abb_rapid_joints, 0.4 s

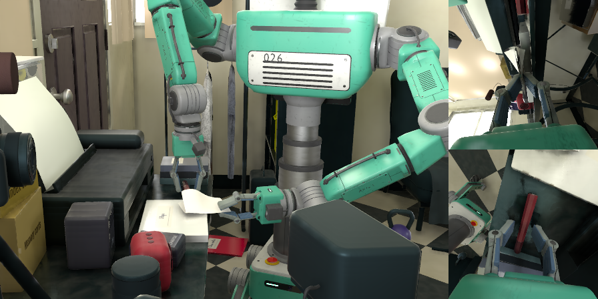R joints 124 4 22 106 -47 -29 20, 471 -174 22, 0 0 -100, 54 -84 0, 35. L joints 67 22 69 87 -75 36 -117, 569 -42 18, 59 -80 0, -8 -6 -100, 3. Torso joints 230. Base. Camera 1575 359 448, -90 -36 -26, -37 93 1
T_ROB_R: MoveAbsJ [123.8,4.4,22.4,105.5,-47.3,-29.3,20.2], vmax, fine, tool0;
T_ROB_R: g_MoveTo 34.6;
T_ROB_L: MoveAbsJ [66.6,22.5,68.7,86.9,-75.0,36.0,-117.3], vmax, fine, tool0;
T_ROB_L: g_MoveTo 2.9;
Set_torso [229.8];
Set_base [0.0,0.0,0.0];

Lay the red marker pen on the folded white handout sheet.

T_ROB_R: MoveAbsJ [122.8,3.7,21.7,105.2,-47.7,-27.9,20.6], vmax, fine, tool0;
T_ROB_L: g_MoveTo 0.0;
Set_base [0.0,-0.1,0.0];
